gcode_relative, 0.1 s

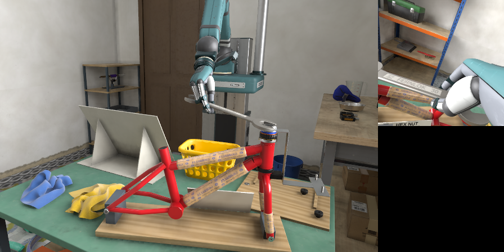R 724 177 1083, 18 37 -91, 97 -22 10, 0, tips 14 37 124, 17 53 124, 6 46 62. Base. Camera 1447 430 1234, -89 -39 -26, -40 92 2

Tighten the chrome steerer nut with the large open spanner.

G91 G1 X0.6 Y0.0 Z-1.8 A-0.1 B-0.6 C0.2 S0.0
